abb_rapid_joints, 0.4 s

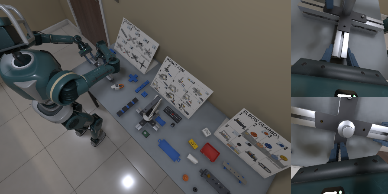R joints 76 11 -101 71 -99 73 -129, 498 -26 62, -1 1 -100, -19 98 1, 8. L joints 53 36 -79 66 -61 61 -94, 470 114 24, -16 -72 -68, -97 22 0, 40. Torso joints 465. Base. Camera -97 -740 1158, 41 20 -89, 53 -85 5
T_ROB_R: MoveAbsJ [75.8,11.3,-100.7,70.6,-98.6,72.8,-128.9], vmax, fine, tool0;
T_ROB_R: g_MoveTo 8.1;
T_ROB_L: MoveAbsJ [53.0,35.8,-79.4,66.4,-60.9,61.1,-94.5], vmax, fine, tool0;
T_ROB_L: g_MoveTo 39.9;
Set_torso [465.2];
Set_base [0.0,0.0,0.0];

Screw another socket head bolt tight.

T_ROB_R: MoveAbsJ [74.2,11.6,-98.0,70.4,-100.5,74.3,-73.6], vmax, fine, tool0;
T_ROB_R: g_MoveTo 0.2;
T_ROB_L: MoveAbsJ [53.0,35.9,-79.4,66.5,-60.9,61.0,-94.3], vmax, fine, tool0;
T_ROB_L: g_MoveTo 27.8;
Set_base [-0.1,-0.1,0.0];
